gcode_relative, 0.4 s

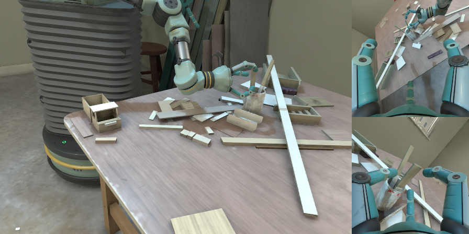R 721 -262 159, 95 29 7, 28 -96 7, 60, tips 0 -38 140, 32 19 139, -33 19 140. L 480 73 315, 55 -68 -48, -81 -57 -12, 142, tips 0 82 147, 71 -41 147, -71 -41 147. Camera 516 -1102 437, -6 87 -49, 99 11 8

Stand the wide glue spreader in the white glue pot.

T1 G91 G1 X-50.0 Y-14.7 Z60.5 A-3.3 B12.2 C-0.3 S60.1
